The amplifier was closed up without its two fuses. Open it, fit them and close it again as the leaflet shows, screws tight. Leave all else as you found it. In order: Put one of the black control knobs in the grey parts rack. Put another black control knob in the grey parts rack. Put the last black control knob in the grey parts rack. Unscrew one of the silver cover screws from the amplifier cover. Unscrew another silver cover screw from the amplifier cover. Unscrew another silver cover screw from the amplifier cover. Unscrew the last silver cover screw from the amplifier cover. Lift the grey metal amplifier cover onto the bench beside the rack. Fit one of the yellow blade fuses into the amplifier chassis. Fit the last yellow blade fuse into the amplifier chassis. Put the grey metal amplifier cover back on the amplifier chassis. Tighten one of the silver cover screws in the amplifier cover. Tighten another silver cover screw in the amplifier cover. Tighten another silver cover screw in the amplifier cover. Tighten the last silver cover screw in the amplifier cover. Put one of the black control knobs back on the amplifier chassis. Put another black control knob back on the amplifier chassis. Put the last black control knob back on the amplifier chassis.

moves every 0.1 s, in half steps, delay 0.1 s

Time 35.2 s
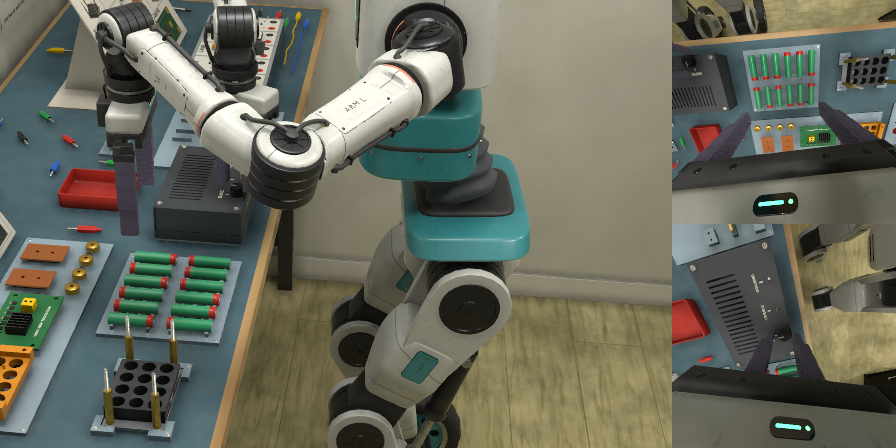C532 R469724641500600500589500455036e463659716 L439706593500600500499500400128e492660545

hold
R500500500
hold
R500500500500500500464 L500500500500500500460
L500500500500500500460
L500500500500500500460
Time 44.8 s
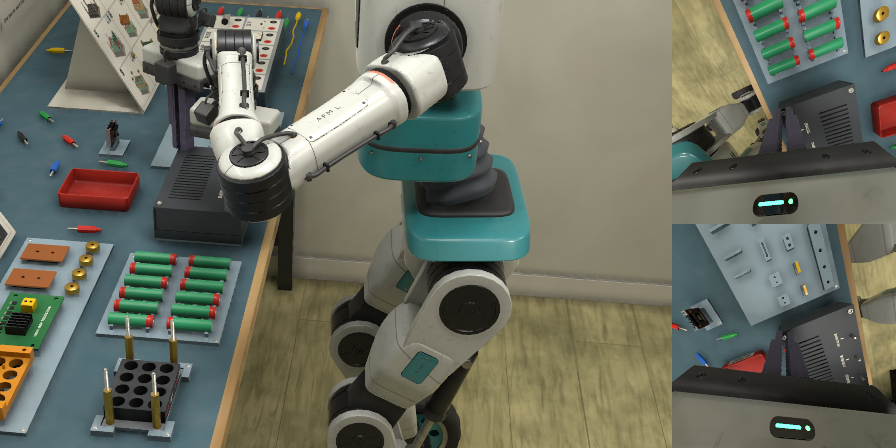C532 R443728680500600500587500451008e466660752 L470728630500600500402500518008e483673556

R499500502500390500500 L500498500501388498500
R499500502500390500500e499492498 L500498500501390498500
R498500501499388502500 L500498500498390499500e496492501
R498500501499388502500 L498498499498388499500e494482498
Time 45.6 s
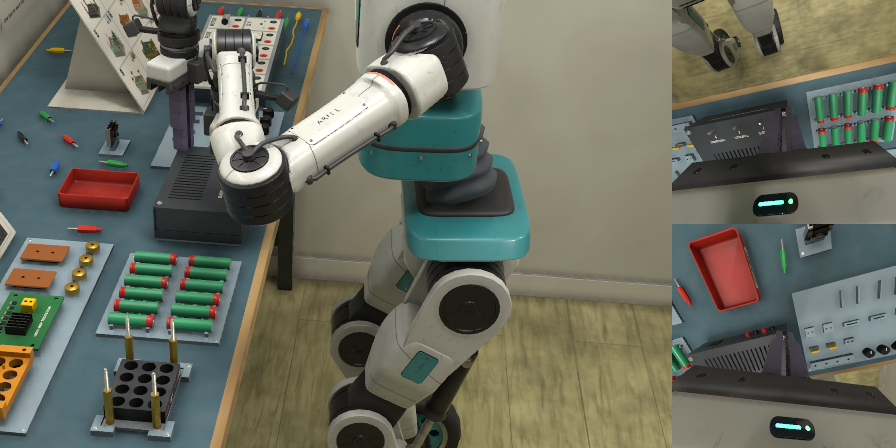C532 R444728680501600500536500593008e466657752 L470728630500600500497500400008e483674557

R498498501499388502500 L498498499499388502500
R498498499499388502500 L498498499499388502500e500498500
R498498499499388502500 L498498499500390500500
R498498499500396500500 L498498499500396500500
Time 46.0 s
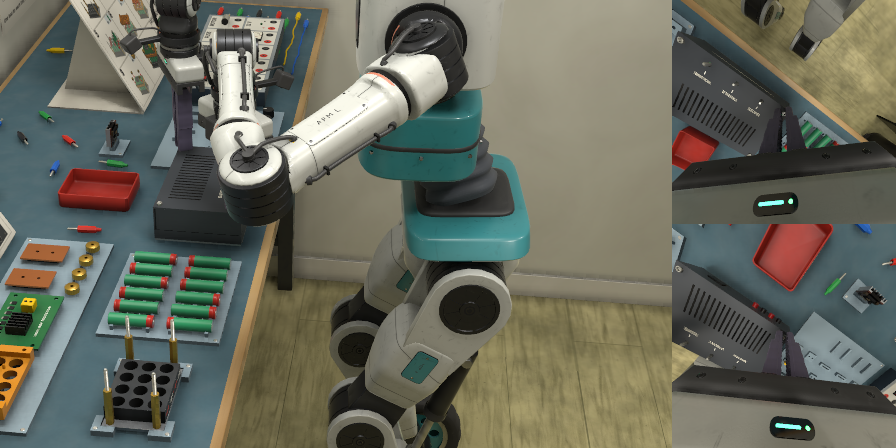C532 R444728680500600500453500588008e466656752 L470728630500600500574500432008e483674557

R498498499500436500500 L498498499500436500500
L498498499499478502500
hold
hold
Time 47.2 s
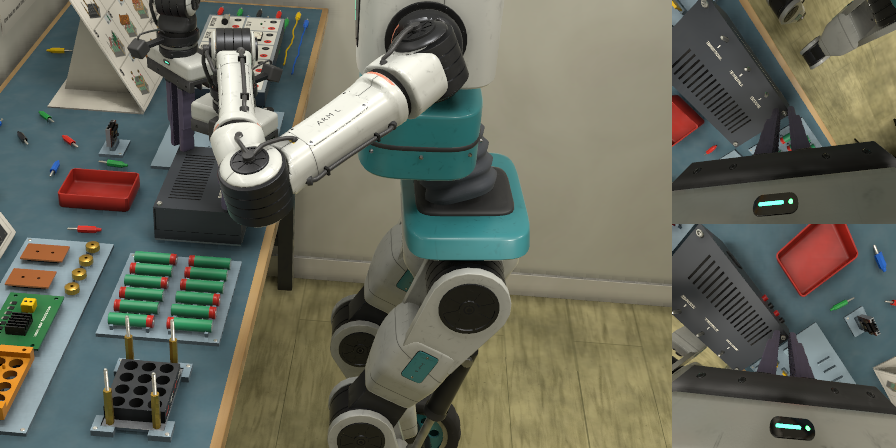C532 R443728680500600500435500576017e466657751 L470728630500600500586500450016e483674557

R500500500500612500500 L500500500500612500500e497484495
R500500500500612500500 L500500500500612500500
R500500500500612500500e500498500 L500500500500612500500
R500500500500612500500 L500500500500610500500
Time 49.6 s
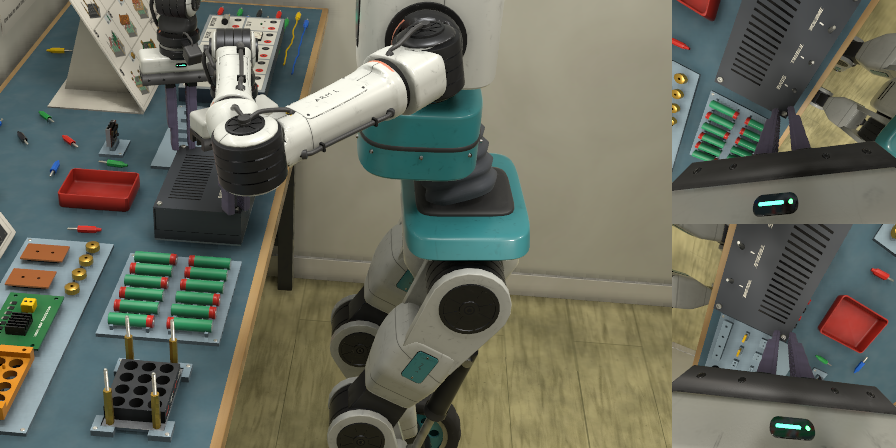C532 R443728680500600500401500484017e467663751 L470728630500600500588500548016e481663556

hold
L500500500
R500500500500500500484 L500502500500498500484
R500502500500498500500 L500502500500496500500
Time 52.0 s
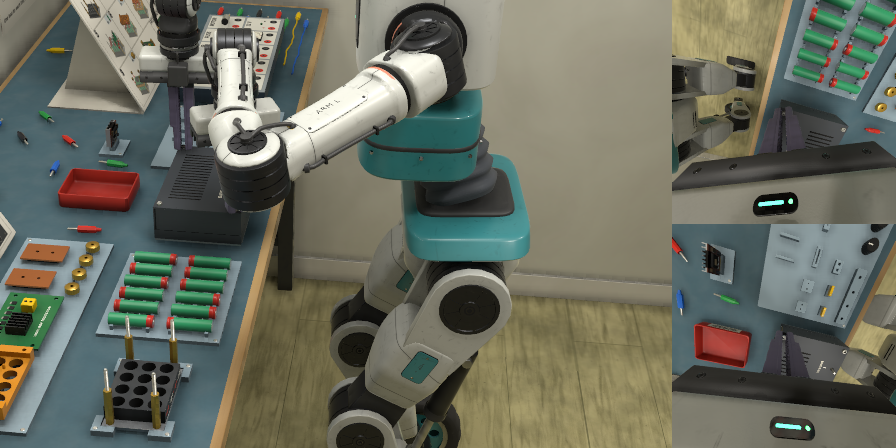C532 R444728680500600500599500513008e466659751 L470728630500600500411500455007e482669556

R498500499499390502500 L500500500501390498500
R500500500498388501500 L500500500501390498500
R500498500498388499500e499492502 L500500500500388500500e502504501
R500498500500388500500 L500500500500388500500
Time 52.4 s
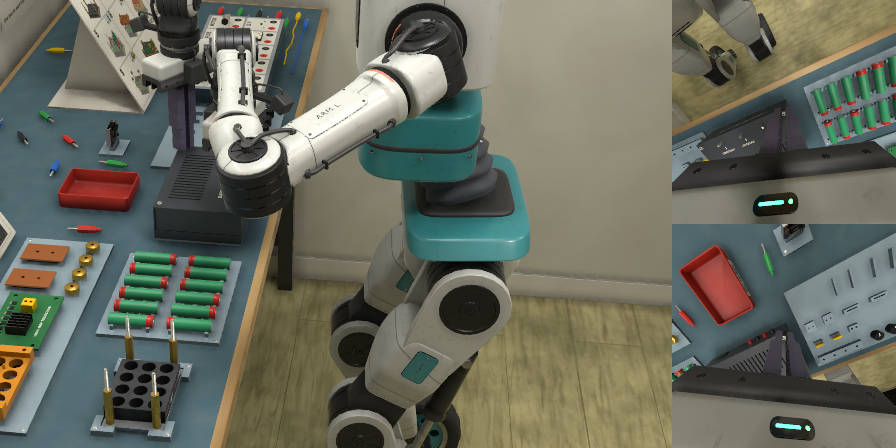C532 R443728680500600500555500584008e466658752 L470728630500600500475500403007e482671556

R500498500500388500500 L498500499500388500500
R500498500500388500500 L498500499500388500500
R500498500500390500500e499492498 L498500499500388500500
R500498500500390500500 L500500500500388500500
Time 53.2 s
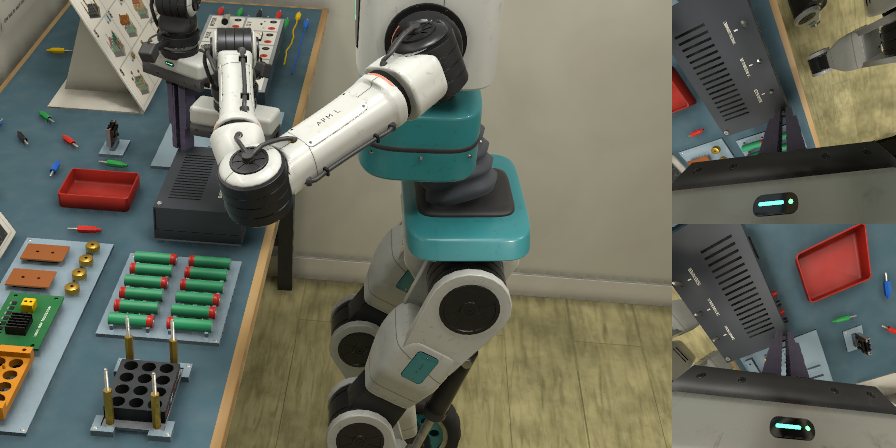C532 R444728680500600500419500558008e466656751 L470728630500600500596500472007e483675557

hold
R500498500500500500514 L500500500500500500514
R500498500500498500509 L500500500500498500509
R500498500500496500500 L500500500500496500500
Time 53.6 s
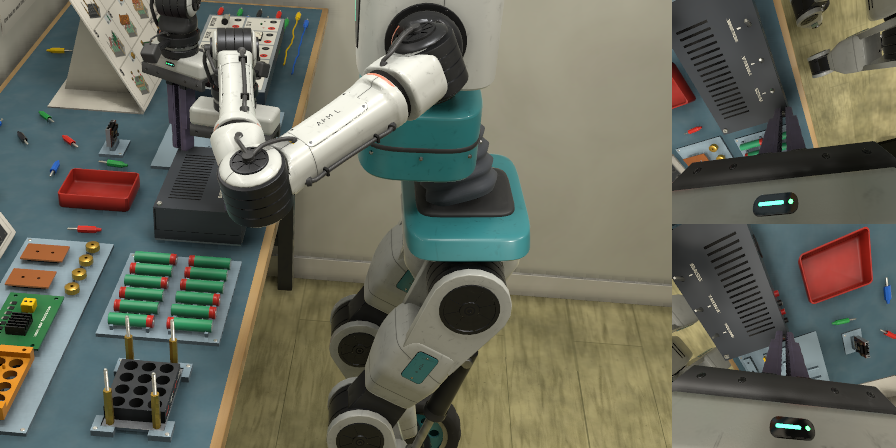C532 R443728680500600500416500554008e466656751 L470728630500600500597500476007e483675557

R500498500500502500500 L500500500500502500500
R500498500500516500500 L500500500500516500500
R499500502500556500500 L500500500500554500500
R499502502500594500500e500500500 L500500500500594500500
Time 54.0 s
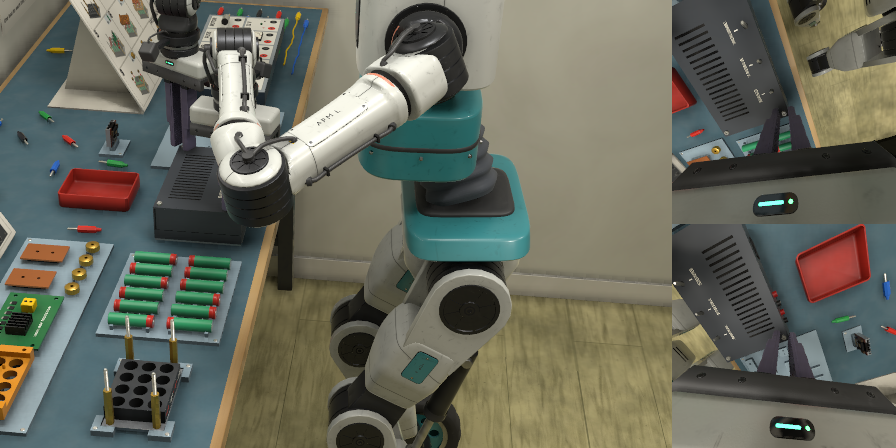C532 R443727680500600500422500562017e466656751 L470728630500600500594500467016e483675557

R500502500500608500500 L500500500500610500500
R500500500500612500500 L500500500500612500500
R500500500500612500500 L500500500500612500500
R500500500500612500500e500498500 L500500500500612500500
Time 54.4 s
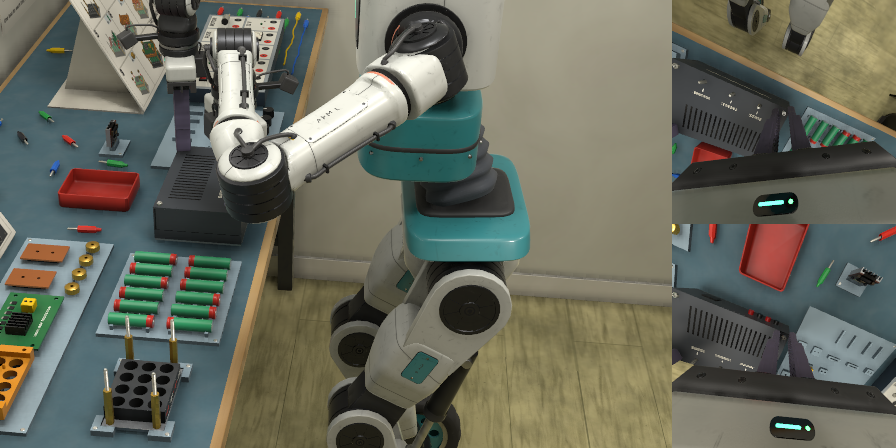C532 R443727680500600500494500600017e466657752 L470728630500600500539500408016e482673557

R500500500500612500500 L500500500500612500500
R500500500502612501500 L500498500500612500500
R500500500502612501500 L500500500500612500500
R501500498500612500500e500502500 L500500500500612500500e496482501
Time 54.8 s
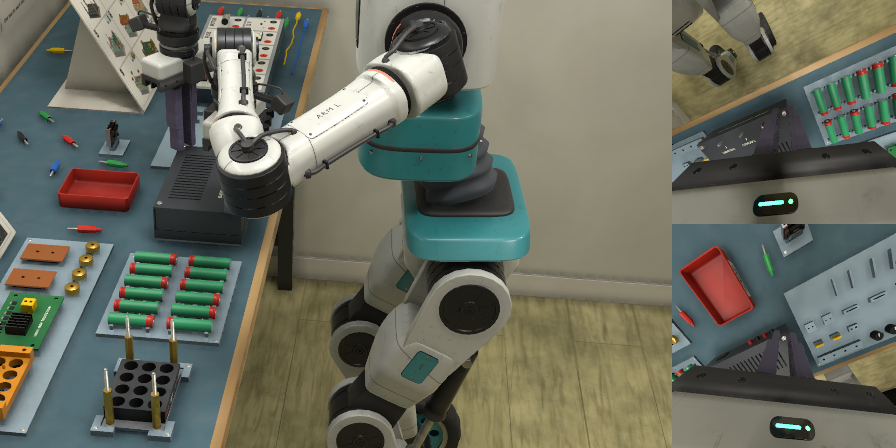C532 R443728680500600500572500570017e466657752 L470727630500600500455500411016e482671556

R502500499500612500500 L500500500500612500500
R500500500500612500500 L500500500500612500500
R500500500500612500500e500500500 L500500500500610500500
R499500502500612500500 L500500500500612500500
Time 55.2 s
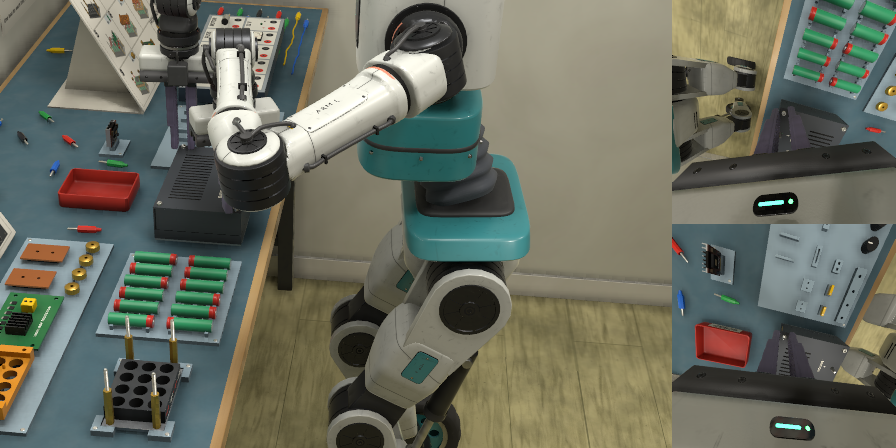C532 R443728680500600500600500491017e466658751 L470728630500600500403500476016e482668556

R500500500500612500500 L500500500500612500500
R500502500500612500500 L500500500500612500500
R500500500500612500500e500500500 L500500500499612502500
R500500500500612500500 L500500500501612502500
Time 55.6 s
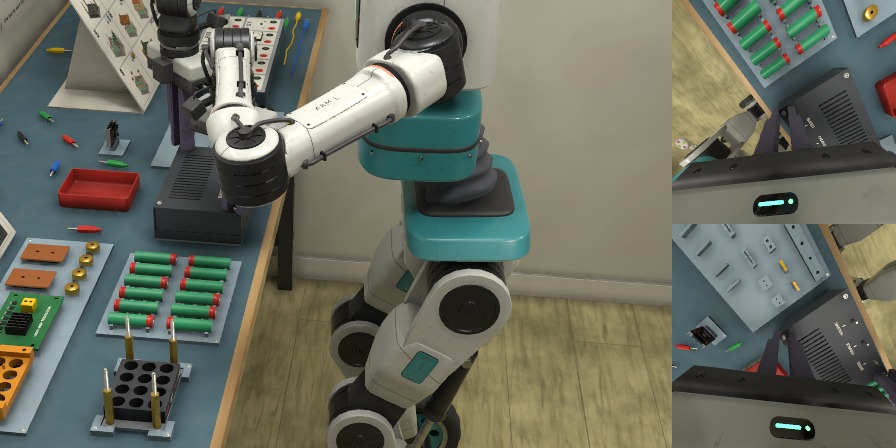C532 R443728680500600500558500418017e466659752 L470728630501600500419501558016e481667556

R500500500500612500500 L500498500500612500500
R500500500500612500500 L500500500500612500500
R500500500500612500500 L500500500500612500500e499486498
R500500500500612500500 L501500498500612500500
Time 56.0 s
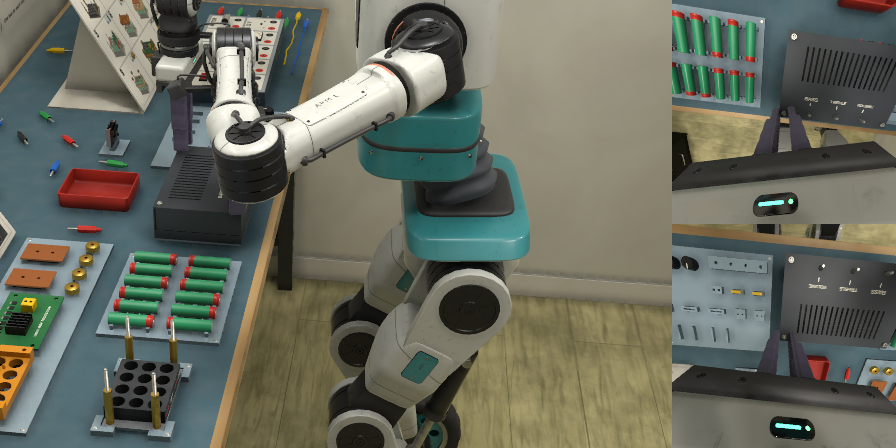C532 R443728680500600500475500403017e466660751 L470728630500600500491500600016e481666556

R500500500500610500500e501504502 L500500500500612500500
R500500500500610500500 L498500499500612500500
R500500500500612500500 L498500499500612500500
R500500500500604500500e501504502 L500500500500604500500
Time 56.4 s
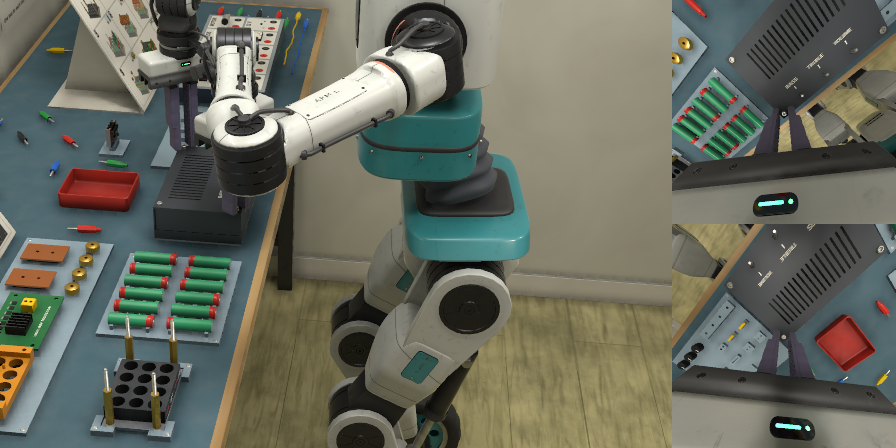C532 R443728680500600501411500455017e467662751 L470728630500600500570501571016e481663556

R500500500499564502500 L500500500500564500500
R500500500499522502500 L500500500
hold
hold
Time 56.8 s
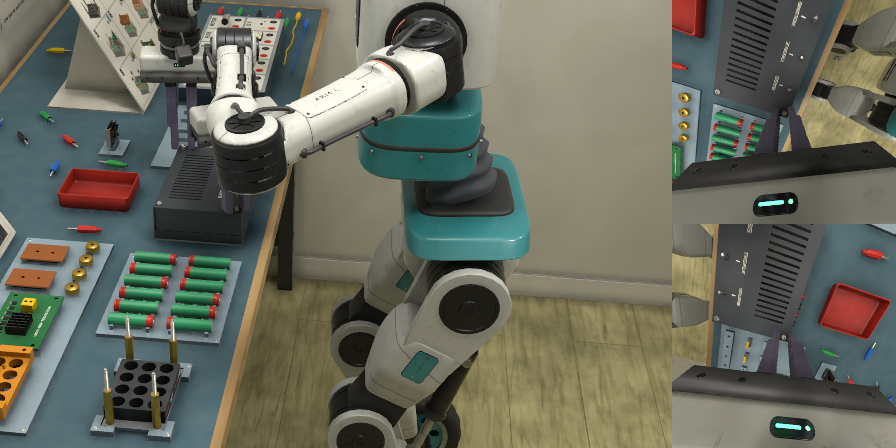C532 R443728680500600500400500494017e467662751 L470728630500600500592501539016e481662556

R500500500500496500484 L500500500500498500484
R500500500500494500500 L500500500500494500500
R500500500500494500500 L500500500500492500500
R500500500500486500500 L500500500500486500500
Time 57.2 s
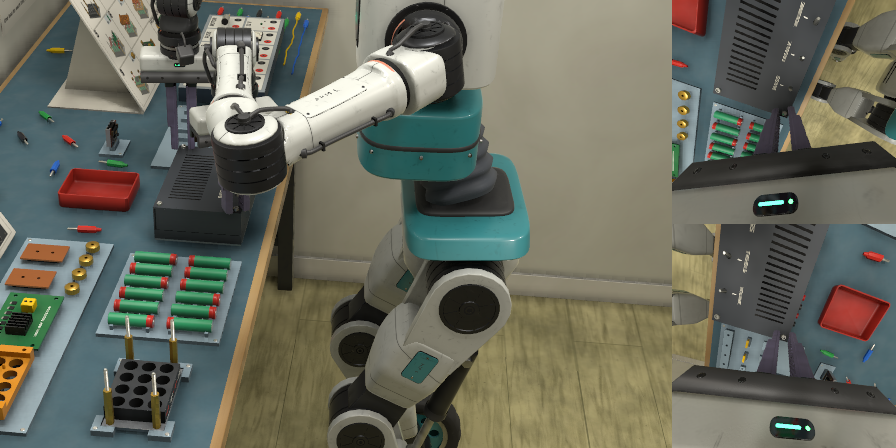C532 R443728680500600500400500491017e467663751 L470728630500600500591501542016e481662556

R500500500500448500500 L500500500500450500500
R498500499500408500500 L500500500500408500500
R498500499500392500500e498488499 L500500500500392500500
R498500499500390500500 L500500500500390500500e500502500
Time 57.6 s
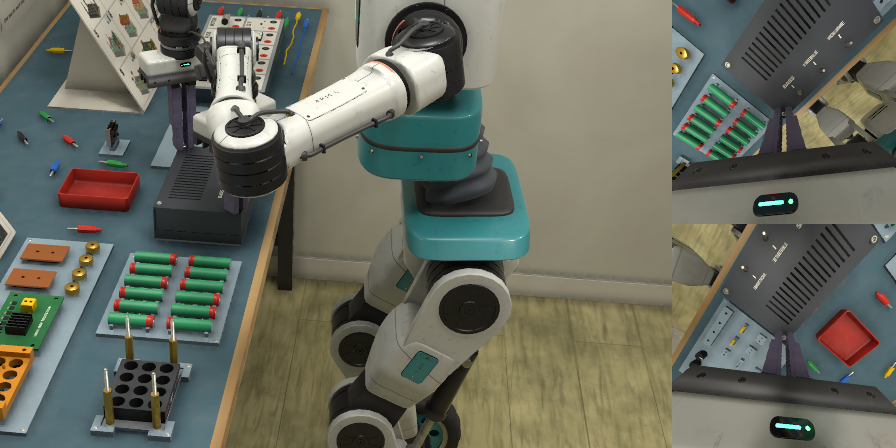C532 R443728680500600500417500445008e467662752 L470728630500600500560500580007e481664556

R500500500500388500500 L500500500500388500500
R500500500500388500500 L500500500500388500500
R500500500500388500500 L500500500500388500500
R500500500500388500500 L500500500500388500500
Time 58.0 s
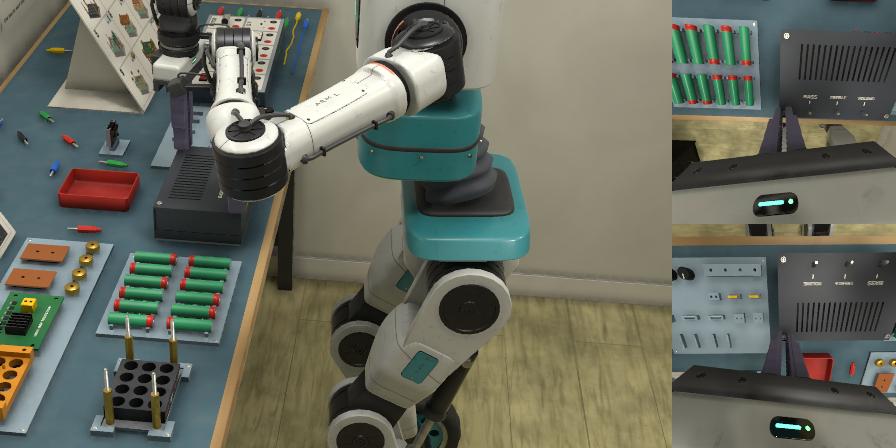C532 R443728680500600500488500401008e467660752 L470728630500600500479500598007e481665556

R500500500500390500500e499492498 L500500500500388500500
R500500500500390500500 L500500500500388500500
R500500500502388501500 L500500500500390500500
R500500500502388501500e498490499 L500500500500390500500e499502502
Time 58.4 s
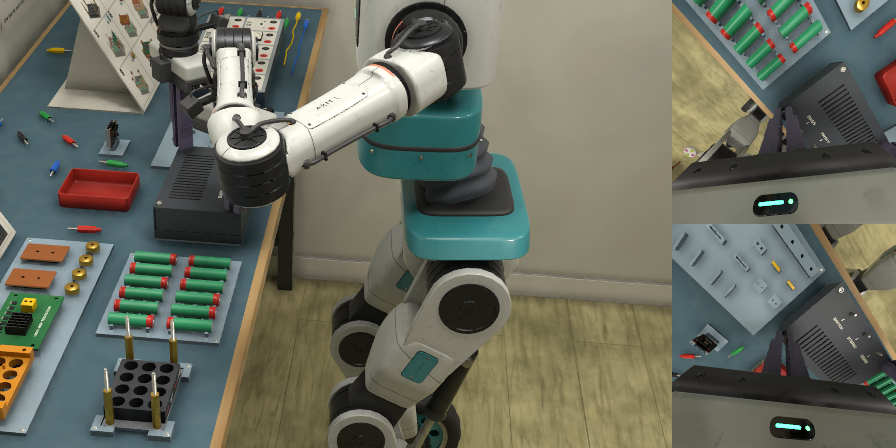C532 R443728680500600500567499426008e467659752 L470728630500600500412500548007e482667556

R500500500500388500500 L500500500500388500500
R500500500500388500500 L500500500500388500500
R499500502500388500500 L500500500500388500500
R498500501500388500500e501492504 L500500500501388498500
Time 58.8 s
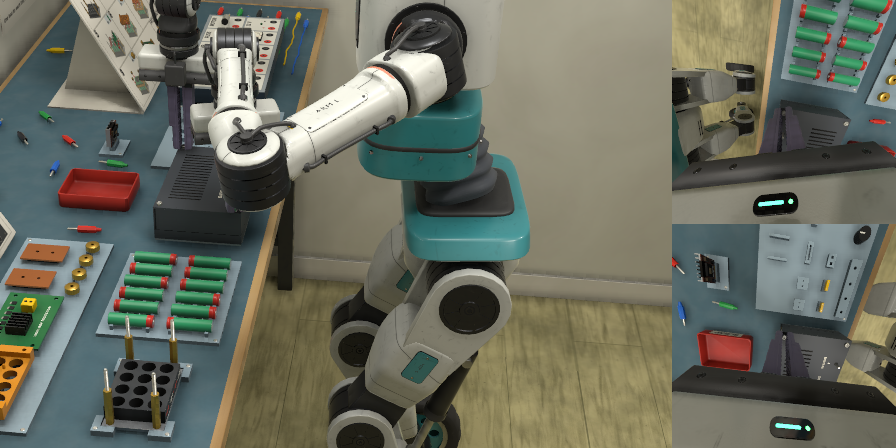C532 R443728680500600500600500492008e466658751 L470728630500600500403500475007e482668556

R498500501500390500500 L500500500501390498500
R498500501499390502500 L500500500500390500500
R498500501499388502500 L500498500500388500500e499502502
R498500501500388500500 L500498500500388500500
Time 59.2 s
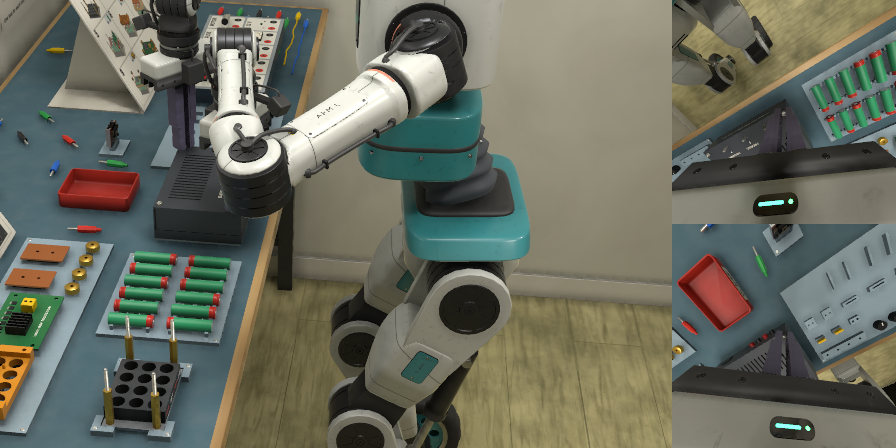C532 R444728680500600500572500570008e466657751 L470728630500600500455500411007e482671556

R498500499500388500500e499492498 L500498500500388500500
R498498499499390502500 L500498500500388500500
R498498499499390502500 L500498500500388500500
R498498499500388500500 L500498500500388500500
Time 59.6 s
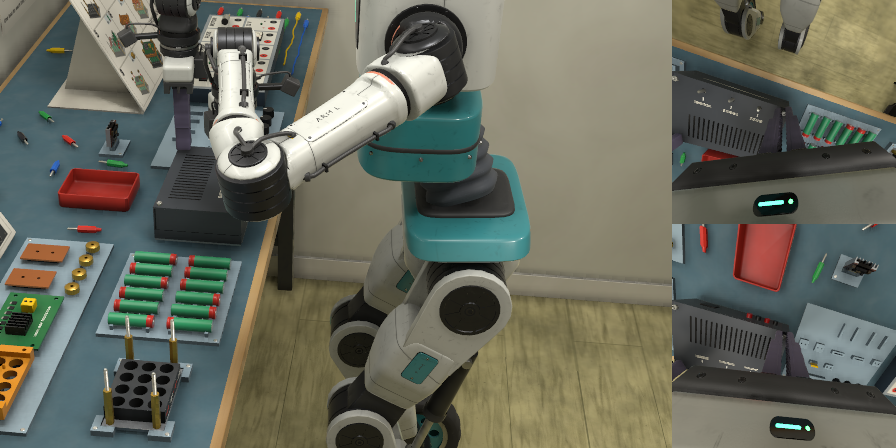C532 R444727680500600500483500599008e466656751 L470727630500600500549500413007e482672557

R498498499500388500500e500494500 L500498500500390500500
R498498499498396499500 L500498500500398500500
R498498499498436499500 L500498500502436501500
L500498500502478501500
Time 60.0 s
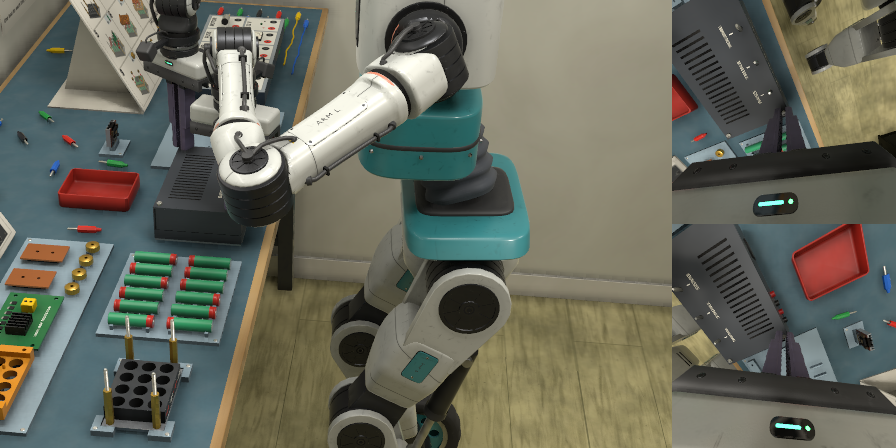C532 R444727680501600500418500558008e466656751 L470727630500600500596500472007e483675557

R498498499499498502500
R498498499499500502500
hold
hold
hold
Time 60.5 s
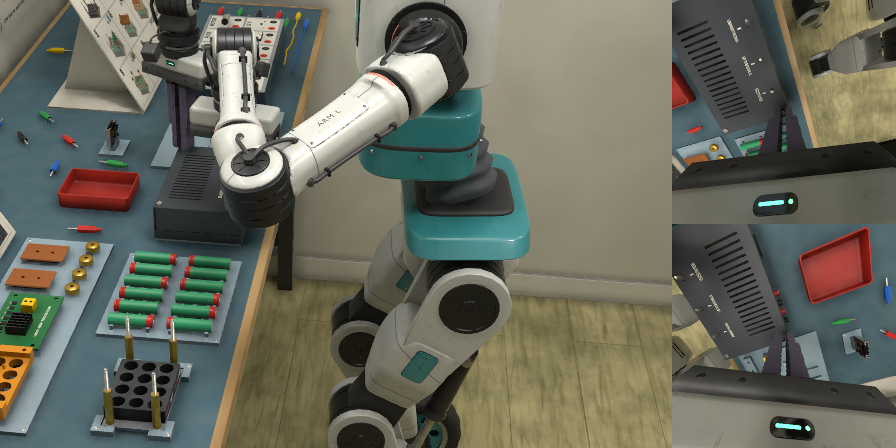C532 R444727680500600500416500554008e466656751 L470727630500600500597500476007e483675557

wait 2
R498498499500498500514 L500496500500496500514
R498498499500496500508 L500496500500496500509
R498498499499504502500 L500498500498502499500
R498498499499518502500 L500498500498516499500
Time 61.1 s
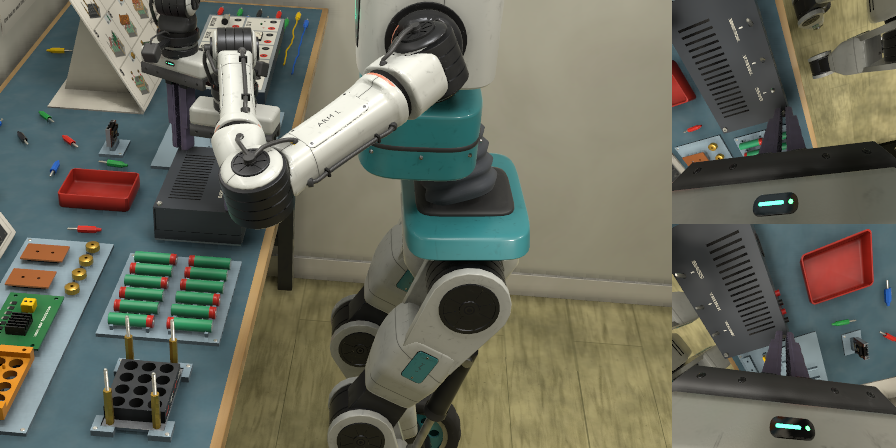C532 R444727680501600500415500553008e466656751 L470727630500600500597500477011e483675557

R498498499500556500500 L500498500500556500500
R500502500500594500500e500498500 L500500500500594500500
R502502501500610500500 L500500500500608500500
R502500501500612500500 L500500500500610500500e497484495
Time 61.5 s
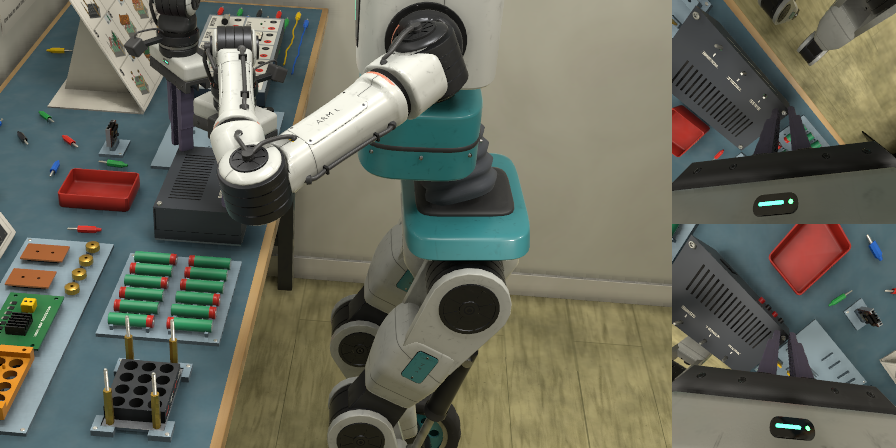C532 R443727680500600500452500588016e466656751 L470727630500600500574500433016e483674557

R500500500500612500500 L500500500500612500500
R500500500500612500500e500500500 L500500500501612498500
R500500500500612500500 L501500498500612500500
R500500500500612500500 L501500498500612500500
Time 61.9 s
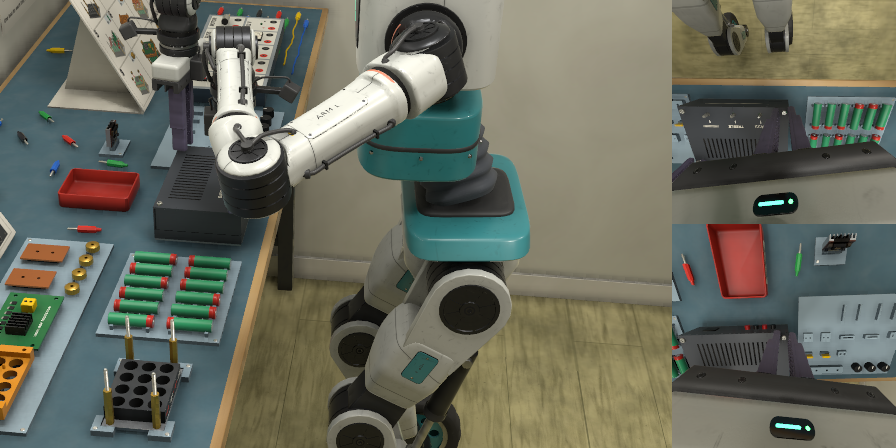C532 R443727680500600500536500593016e466657752 L470727630500600500497500400016e482671556

R500500500500612500500e500500500 L500500500500612500500
R500500500500612500500 L499500502500612500500
R500500500500612500500 L500500500500612500500
R502500501501612498500 L500500500500612500500e498488499
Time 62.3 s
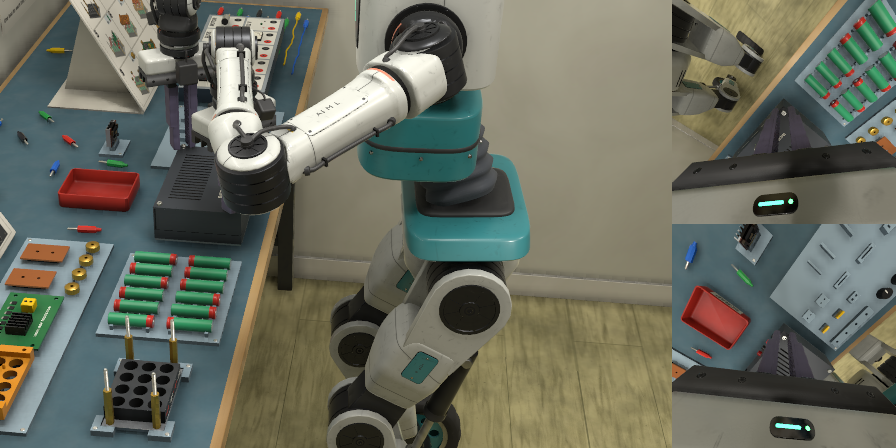C532 R443727680500600500594500534016e466657752 L470727630500600500422500437016e482670556

R500500500501612498500 L500500500500612500500
R501500498500612500500 L500500500500612500500
R500500500500612500500e500500500 L500500500500612500500
R500500500500612500500 L500500500500612500500
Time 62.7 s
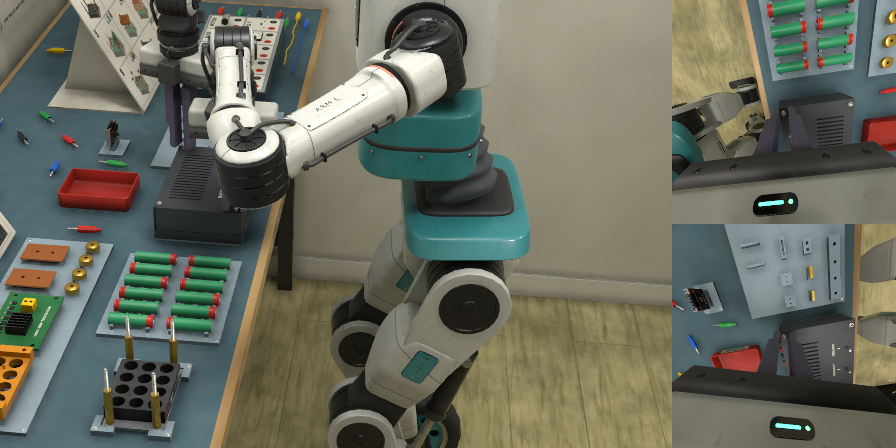C532 R443727680500600500587500450016e466659752 L470727630501600500402501518016e482668556

R500500500500612500500 L500500500502612501500
R500500500500612500500 L500500500502612501500
R500500500500612500500e500502500 L500500500499612502500e497484497
R500500500500612500500 L500500500499612502500
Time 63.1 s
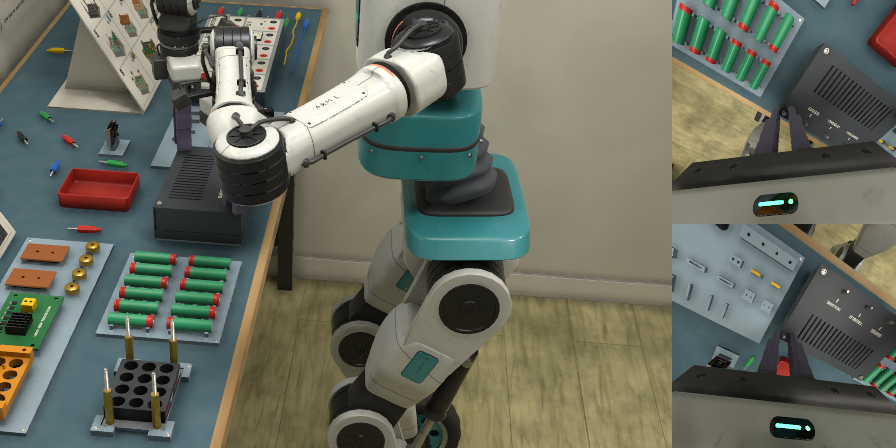C532 R443727680500600500518500402016e467660752 L470727630500600500450500587016e482666556

R500500500500612500500 L500498500500612500500
R500500500500612500500e501504502 L500500500501612498500
R500500500500612500500 L500500500500612500500
R500500500500612500500 L500500500502612501500
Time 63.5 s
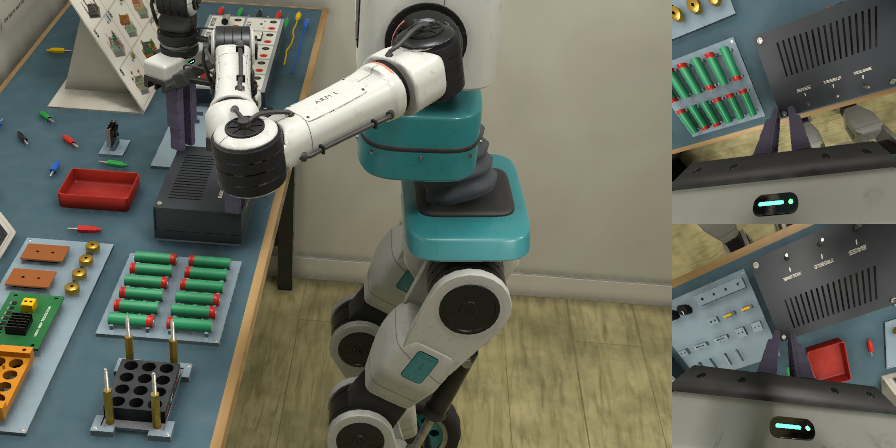C532 R443727680500600500437500422016e466661751 L470727630500600499534500594016e481664556

R500500500500610500500e501506502 L500500500500612500500
R500500500500604500500 L500500500500604500500
R500500500500564500500 L500500500500564500500
R501500498500522500500
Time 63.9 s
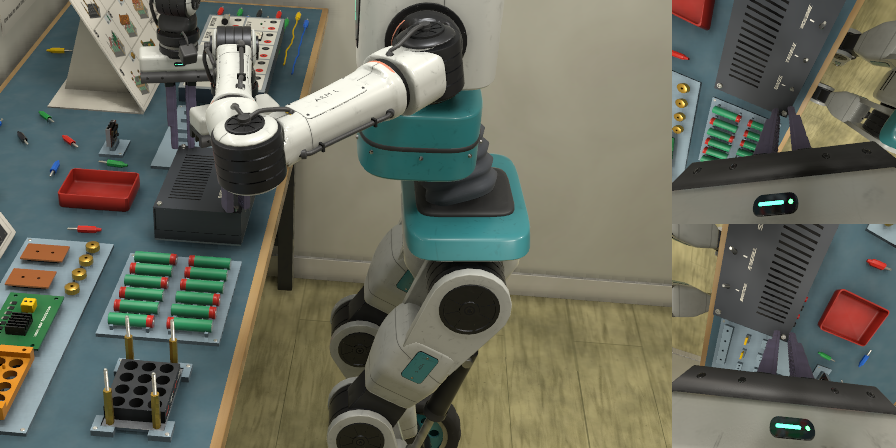C532 R443727680500600500401500490016e467662751 L470727630500600500590500543016e481663556

L500500500500502500500
hold
R499500502500498500484 L500500500500500500484
R499500502500496500500 L500502500500496500500
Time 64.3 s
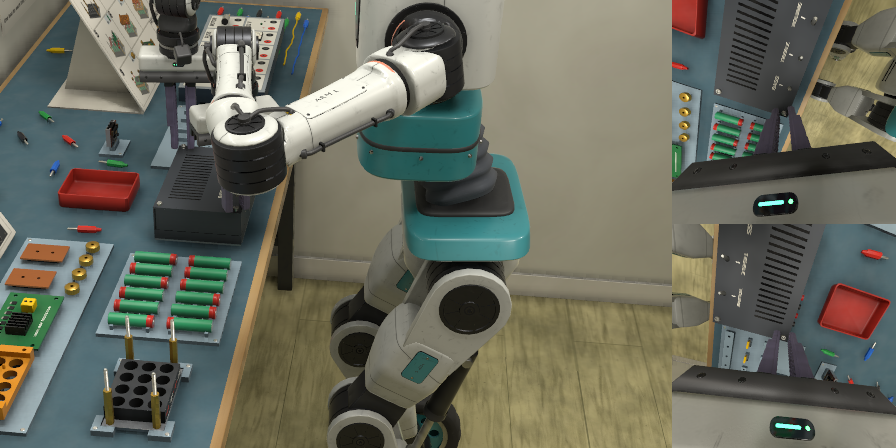C532 R443727680500600500400500494016e467662751 L470727630500600500592500539016e481663556

R502502501500494500500 L500504500500494500500
R502502501500492500500 L500502500500494500500
R500500500500486500500 L500502500500486500500
R498500499498450499500 L500502500500448500500
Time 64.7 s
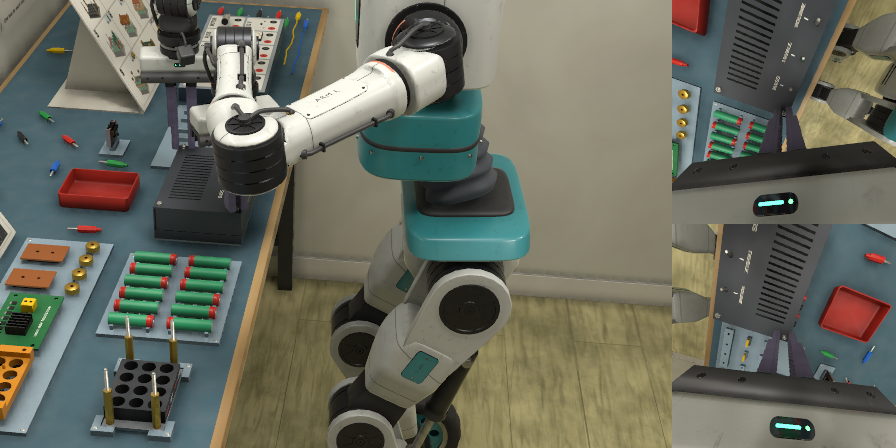C532 R444728680500600501401500488016e467662751 L470727630500600500590500543008e481663556

R500500500498408499500e499490502 L500502500500408500500
R500500500500392500500 L500502500500392500500
R500500500500390500500 L500502500500388500500e500502500
R500500500500388500500 L500502500500386500500
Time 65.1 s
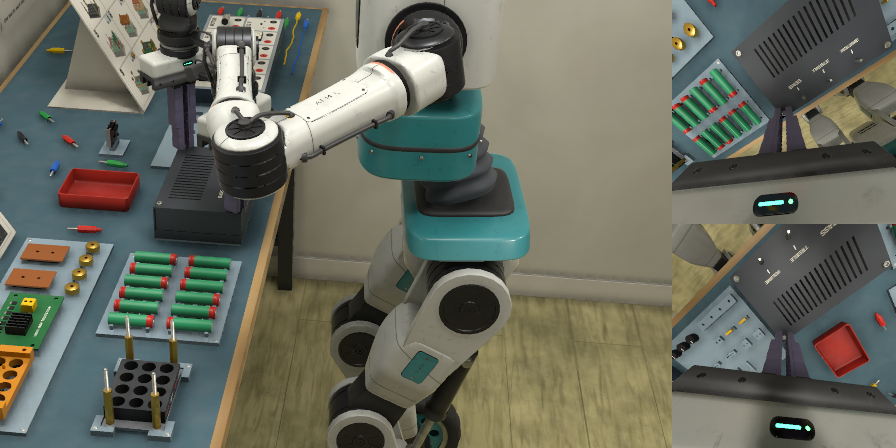C532 R443727680500600500430500428008e467661752 L470727630500600500543500590007e481664556

R500500500500388500500 L500502500500388500500
R500500500500388500500e499490502 L500502500500388500500
R500500500500388500500 L500502500500388500500
R500500500500388500500 L500502500500388500500
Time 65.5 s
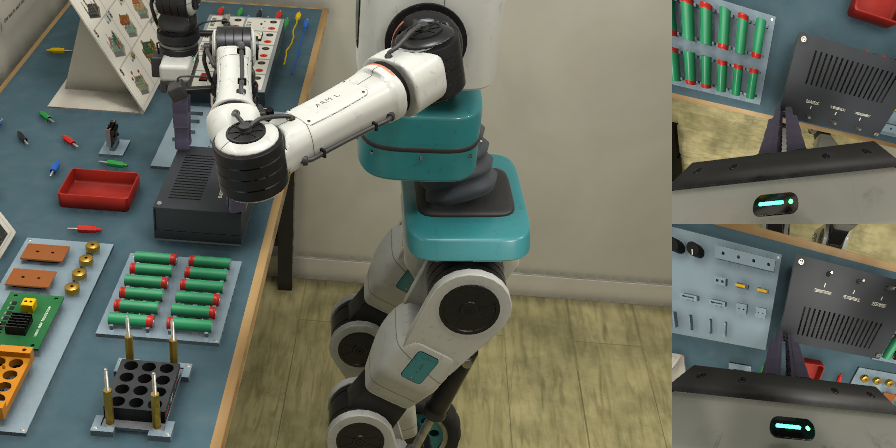C532 R443727680500600500509500400008e466660752 L470727630500600500459500591007e481665556

R500500500500388500500 L500502500500386500500
R499500502500390500500e500490500 L500502500500386500500e499502504
R499500502499390502500 L500502500500388500500
R499500502499388502500 L500502500500388500500
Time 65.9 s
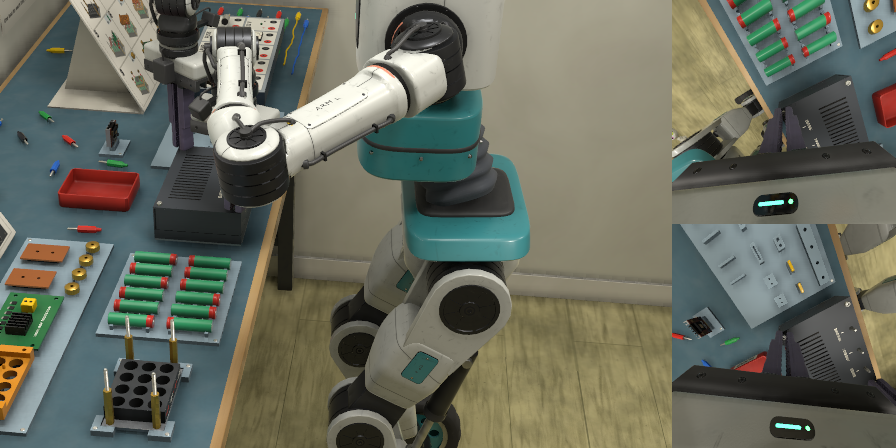C532 R443727680500600500581499442008e466659752 L470727630500600500404500528007e482667556

R499500502502388501500 L500502500501388498500
R499500502502388501500e499492498 L500502500501388498500
R499500502500388500500 L500502500500388500500
R499500502500390500500 L499502502500388500500
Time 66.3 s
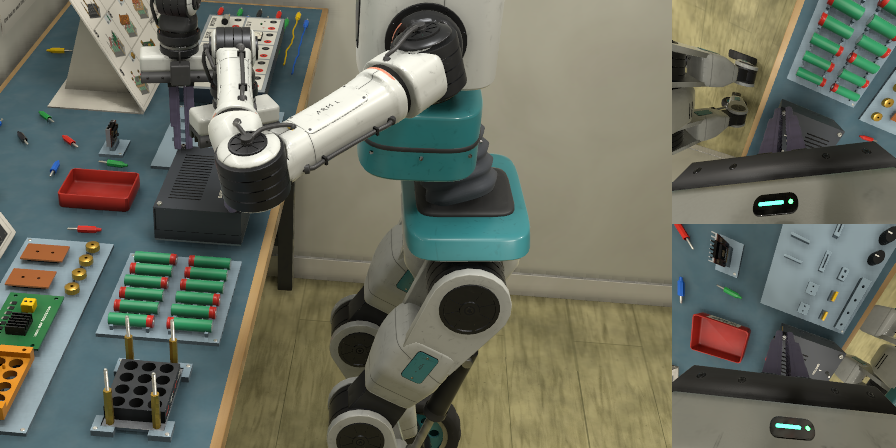C532 R444727680500600500597500524008e466658752 L470727630500600500416500446007e482669556

R499500502500390500500 L499502502500388500500
R499500502500388500500e499492498 L500500500500388500500
R499500502499388502500 L500500500500388500500e500502500
R498500501499388502500 L500500500500390500500
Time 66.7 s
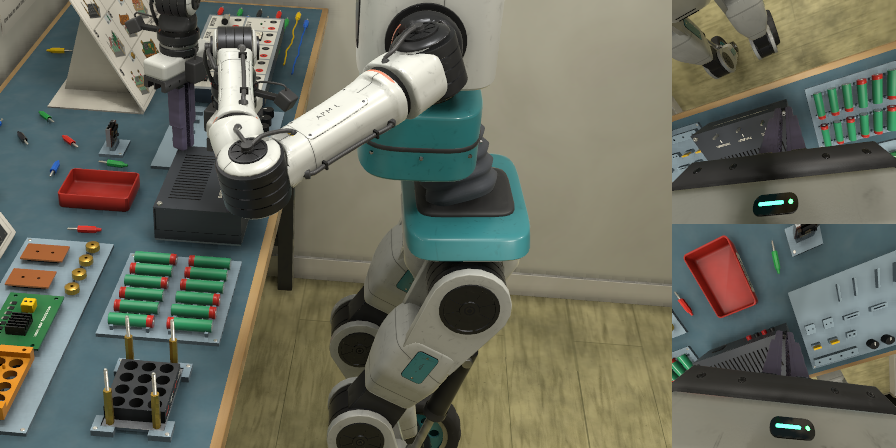C532 R444727680501600500545500589008e466657752 L470727630500600500487500401007e482671556

R498498501500388500500 L499500502500390500500
R498498501500390500500 L500500500500388500500
R498498501499390502500e500494500 L500500500502388501500
R498498501499388502500 L500500500502388501500
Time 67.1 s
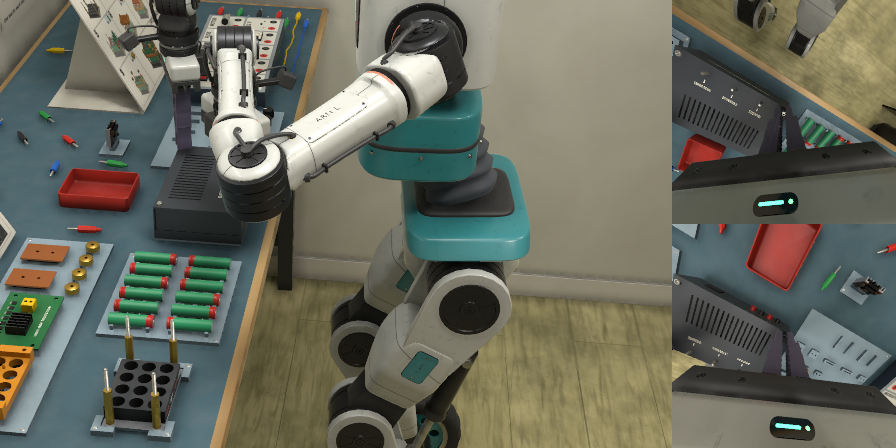C532 R444727680501600500462500593008e466657752 L470727630500600500566500425007e482673557

R498498499499396502500 L500500500500396500500
R498498499500436500500 L500500500500436500500
hold
L500500500500498500500
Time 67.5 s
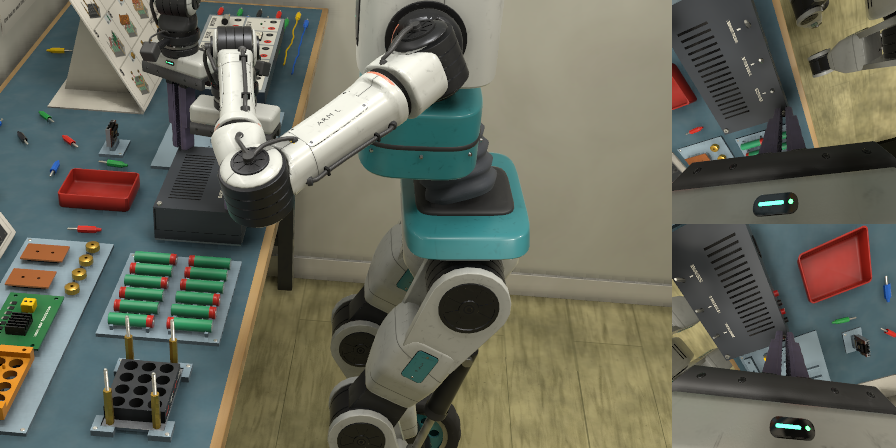C532 R444727680501600500416500554008e466656752 L470727630500600500597500476007e483675557

R498498499499500502500
hold
hold
hold
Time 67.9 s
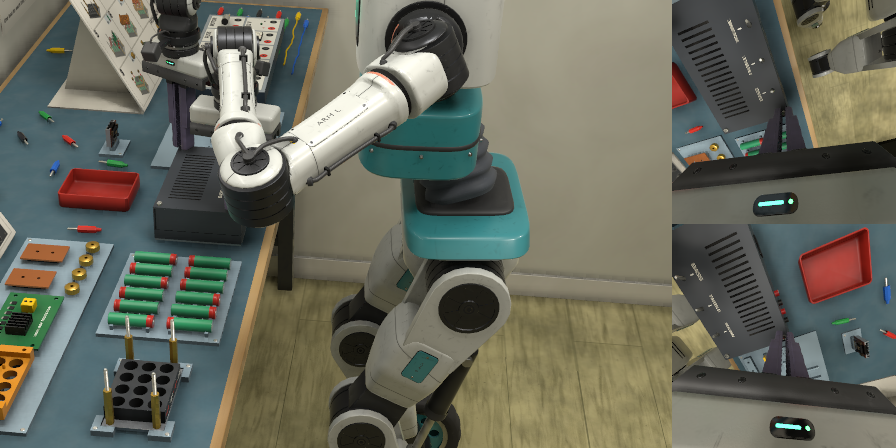C532 R444727680500600500416500554008e466656752 L470727630500600500597500476007e483675557

hold
L500502500
hold
hold
R498498499500498500514 L500502500500496500514
